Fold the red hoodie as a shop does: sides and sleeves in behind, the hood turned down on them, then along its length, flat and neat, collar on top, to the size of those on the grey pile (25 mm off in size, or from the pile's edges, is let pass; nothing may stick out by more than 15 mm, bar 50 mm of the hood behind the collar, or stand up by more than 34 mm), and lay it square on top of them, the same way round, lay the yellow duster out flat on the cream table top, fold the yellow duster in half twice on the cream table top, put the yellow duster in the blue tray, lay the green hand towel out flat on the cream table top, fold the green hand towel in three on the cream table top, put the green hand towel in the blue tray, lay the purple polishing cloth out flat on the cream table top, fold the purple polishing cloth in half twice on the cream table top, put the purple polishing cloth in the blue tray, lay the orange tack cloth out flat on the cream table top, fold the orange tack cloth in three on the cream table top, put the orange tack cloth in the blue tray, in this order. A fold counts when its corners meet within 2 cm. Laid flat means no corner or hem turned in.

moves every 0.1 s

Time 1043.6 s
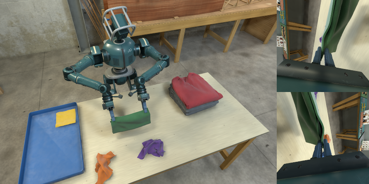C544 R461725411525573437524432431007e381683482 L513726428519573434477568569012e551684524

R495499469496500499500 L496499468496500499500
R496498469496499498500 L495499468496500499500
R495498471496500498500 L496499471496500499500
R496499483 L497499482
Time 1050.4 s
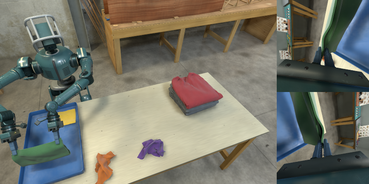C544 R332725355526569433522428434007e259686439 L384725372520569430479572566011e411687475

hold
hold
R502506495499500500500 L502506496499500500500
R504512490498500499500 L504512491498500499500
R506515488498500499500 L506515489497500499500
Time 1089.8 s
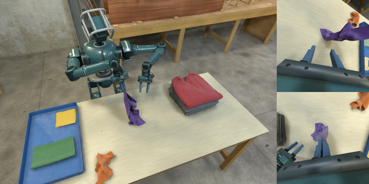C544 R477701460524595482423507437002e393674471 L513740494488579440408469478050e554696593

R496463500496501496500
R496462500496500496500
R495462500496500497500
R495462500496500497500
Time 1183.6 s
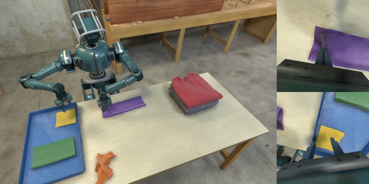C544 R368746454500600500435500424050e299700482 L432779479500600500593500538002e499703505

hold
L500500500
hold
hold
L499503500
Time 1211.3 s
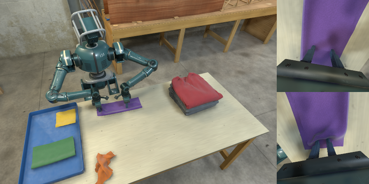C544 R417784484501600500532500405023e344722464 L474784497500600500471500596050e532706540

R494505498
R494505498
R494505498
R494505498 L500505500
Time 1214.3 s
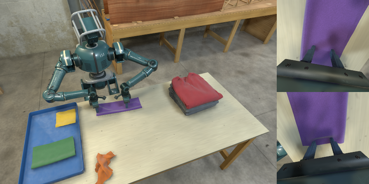C544 R412784484501600500532499405046e339722465 L474784497500600500471500596050e532706540

R498506503501500501505
R497506503
R497506504500500501505 L501505500
hold
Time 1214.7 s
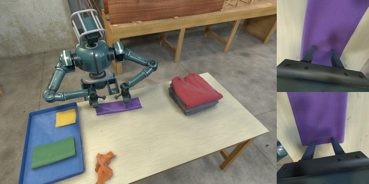C544 R411784485501600500532500405053e339722465 L474784497500600500471500596050e532706540

R498506503500499501505
R498506504
L501506500
hold
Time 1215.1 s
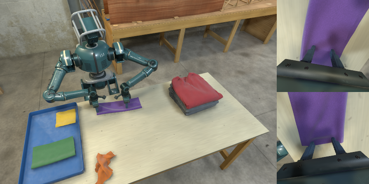C544 R411784485501600500532500405056e339722465 L474784497500600500471500596050e532706540

hold
L501505500
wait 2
R497506502
R497505503
R497505504
R498505504
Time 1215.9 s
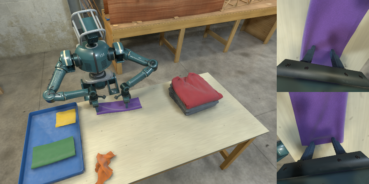C544 R411784486501600500532500405056e339722465 L474784497500600500471500596050e532706540

R498505504
R498506504 L501504500
R497505504
R497505504 L501505500
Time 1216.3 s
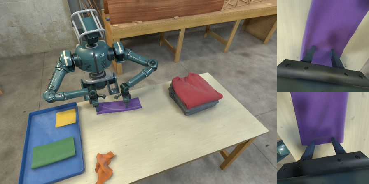C544 R411784487501600500532500405056e339722465 L474784497500600500471500596050e532706540

R498505504
R498505505
hold
hold
hold
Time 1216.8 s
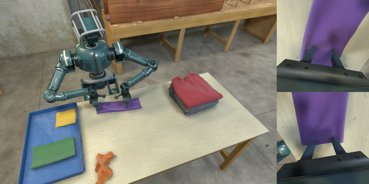C544 R411784488501600500532500405056e339723465 L474784497500600500471500596050e532706540

R497502501501500501490
R497498501501500501490 L500505500
R499495500500500501505 L500505500500499499500
R499490499500501499508 L500502500
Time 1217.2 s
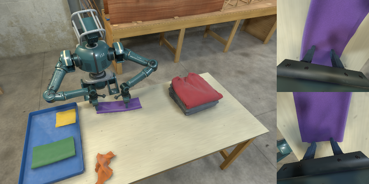C544 R410783489500600501532501405049e339722465 L474784497500600500471500596050e532706539

R492478496502503495500 L498490500
R484469495504504490491 L494478499499500500495
R481473495505505487500 L487479494499500500496
R482483496507506487500 L481488490500499500500
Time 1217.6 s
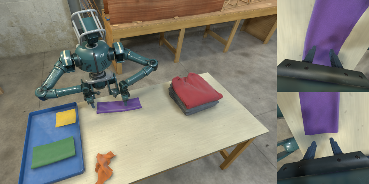C544 R404772487513599505527502404045e324717468 L471778496500600499471501596046e531704537

R482490496508507488500 L479495489
R482491496508507488500 L478496489500499500500
R482490496508506488500 L478495489
R482489494508506488500 L478495489500499500500
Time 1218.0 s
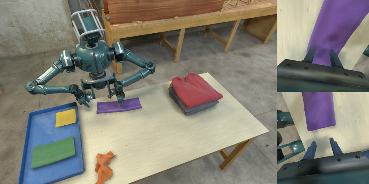C544 R396767485532593515518510402045e304712479 L461775491501600500469500595046e525704528

R482488495508507488500 L479495488
R482488495508507488500 L478495488500499500500
R482488495508507488500 L477495488
R482488495507507488500 L478495488500499500500
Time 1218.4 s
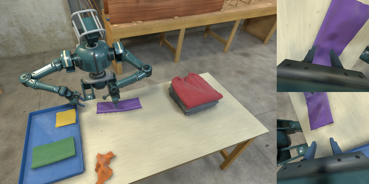C544 R388762482551583522510519402045e290704493 L451773486501600500468500595046e517705519

R482488495507506488500 L478495488e483497483
R483489495508506488500 L478496489499499500500
R483489495508507488500 L478496489500499500500
R484489496507506489500 L477496488500499500503
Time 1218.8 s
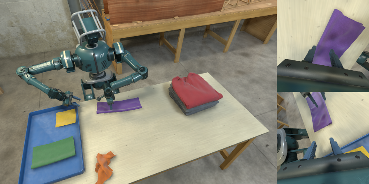C544 R380756480567570524504529405045e283697506 L442771480501600500466500594046e509704511

R490493498504504493500 L471501486500498500500
R497498499 L464508483500498500500
L460512481500498501495
L463511481499498501500
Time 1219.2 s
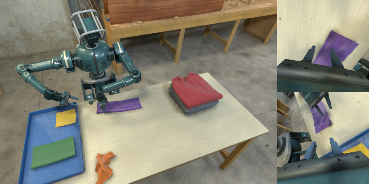C544 R378754479572565524503533405045e281695509 L427773473501600501464500593049e494707503

L477507488499498500500
L493502496499499500505
hold
L501500500
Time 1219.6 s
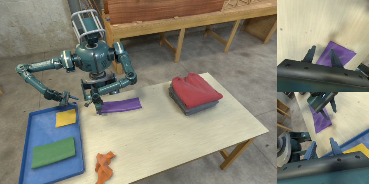C544 R378754479572565524503533405045e281695509 L421775470501600499462501593044e488708501

hold
hold
L495500518501505500491
L490500535501510500500
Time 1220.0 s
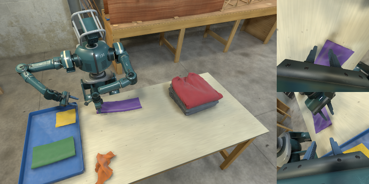C544 R378754479572565524503533406045e281695509 L419775475500600500467500594035e489708501

L489499541500511500500
L490500541501510500496
L491505534502508500500
L491510527503507501500
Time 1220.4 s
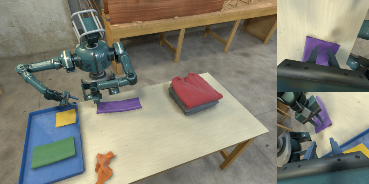C544 R378754479572565524503533406045e281695509 L414776491500600501481499598031e488709501

L492512523503506501500
L493512522503505500500
L496506513501503500500
hold
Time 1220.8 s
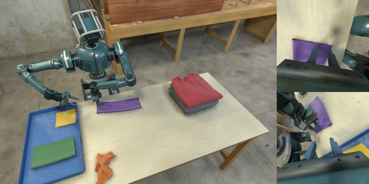C544 R378754479572565524503533406045e281695509 L412780498500600504487496599031e486713501

hold
hold
L499503501499500500500
L498505502498500500500
L498506503497500500500
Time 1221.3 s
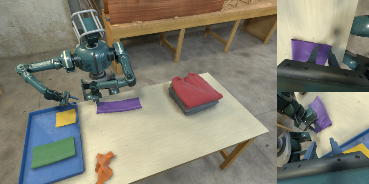C544 R378754479572565524503533406045e281695509 L412781499500600503487497599031e486713501

L499505503496500499500
L499505503497500499500
L499505502497499500500
hold
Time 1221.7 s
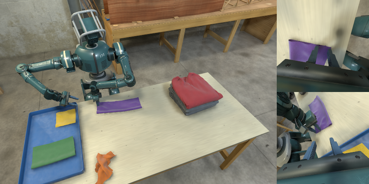C544 R378754479572565524503533406045e281695509 L411783500501600497486503599031e485714501

hold
hold
hold
L500502500
L500503500
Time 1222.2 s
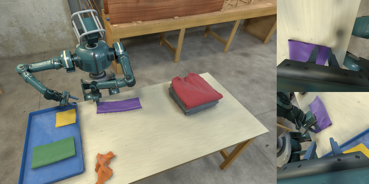C544 R378754479572565524503533406045e281695509 L411784500500600497486503599031e485715501

hold
L500502500
L500503500
L500503500
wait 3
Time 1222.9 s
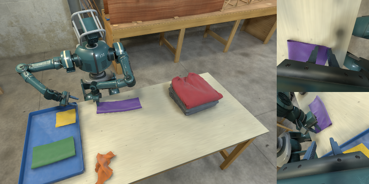C544 R378754479572565524503533405045e281695509 L411784500500600497486503599031e485715501

L500503500500500500496
L500503501
L500502502500500500496
hold
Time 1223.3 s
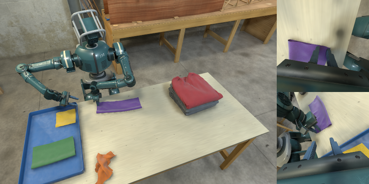C544 R378754479572565524503533406045e281695509 L411784500500600497486503599024e485715501

L500503502500500500497
L500503503
L500502503500500500495
L500502504
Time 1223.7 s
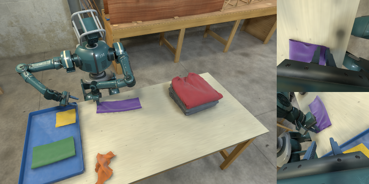C544 R378754479572565524503533405045e281695509 L411784501500600496486504599018e485715501

hold
L500503502
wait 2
L500502501501500499504
hold
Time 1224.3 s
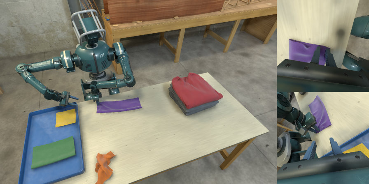C544 R378754479572565524503533405045e281695509 L411784501501600497486504599021e484715501

L500502501500500500496
hold
hold
hold
hold
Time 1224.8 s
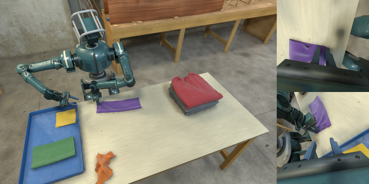C544 R378754479572565524503533405045e281695509 L411784501501600496486504599018e484715501

L501502500498500500500
L500501501493500499504
L500500501490500498500
L501501501489500499496
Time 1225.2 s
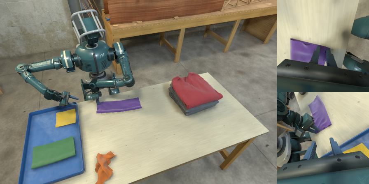C544 R378754479572565524503533405045e281695509 L411784501502599487486513598022e483714500

L501501500489500499500
L501501499488500498500
L500501499491500498500
L501502499495500499500
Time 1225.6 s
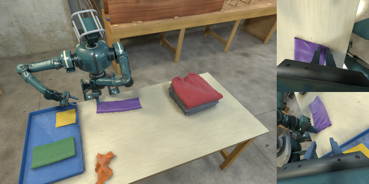C544 R378754479572565524503533405045e281695509 L410783502504596472487528595017e480714499

L501502499
L501502499500500500505
hold
hold
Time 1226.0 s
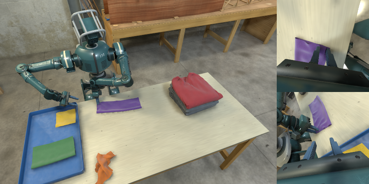C544 R378754479572565524503533406045e281695509 L411783501504596471487529595021e480714499

L501503501500500500497
hold
hold
L500493501
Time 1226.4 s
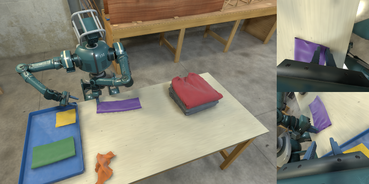C544 R378754479572565524503533405045e281695509 L411783502504596472487529595018e480714499

L500485500501500500517
L501485493505500500500
L502488487509500501500
L502489483512500501500
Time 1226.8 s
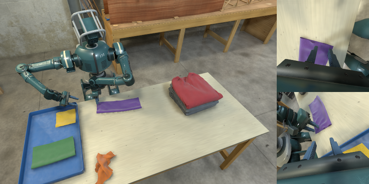C544 R378754479572565524503533406045e281695509 L411777498503598481487519597035e483710499

L503490482512500501509
L505494476511500502500
L506499470510501502500
L507502467510501501500
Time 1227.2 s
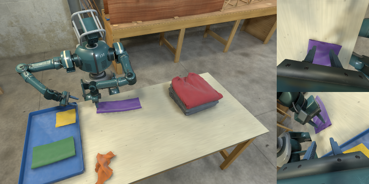C544 R378754479572565524503533405045e281695509 L414775487501600498487502599044e487709500

L507504469509501501500
L506509474505501501500
L505513482
L502509491500500500500
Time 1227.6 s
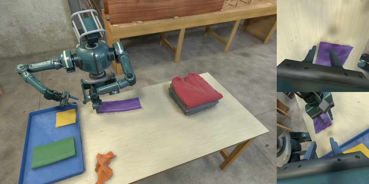C544 R378754479572565524503533405045e281695509 L416779477500600505488495599044e486711500

hold
hold
L500500500
L501501500
L500505499
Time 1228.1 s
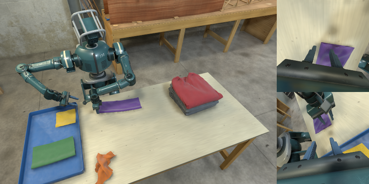C544 R378754479572565524503533405045e281695509 L416779476499600505488495599044e486711500

L500509498
L500511497
L499511498
L499507499
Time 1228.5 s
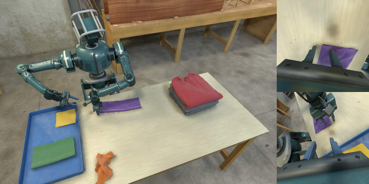C544 R378754479572565524503533406045e281695509 L416783475500600505488495599044e485713501

hold
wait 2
L500501500
L500502500
L500503500
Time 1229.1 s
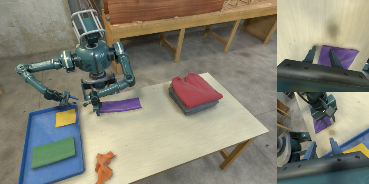C544 R378754479572565524503533406045e281695509 L416784475500600505488495599044e485714501

L500503500
hold
L500503501
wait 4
L500503501501500500496
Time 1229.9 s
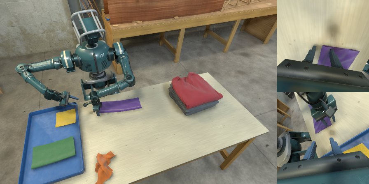C544 R378754479572565524503533405045e281695509 L416785475500600504488495599044e485714501

L500503502
L500503503501500500493
L500502504
L500503504501500499495
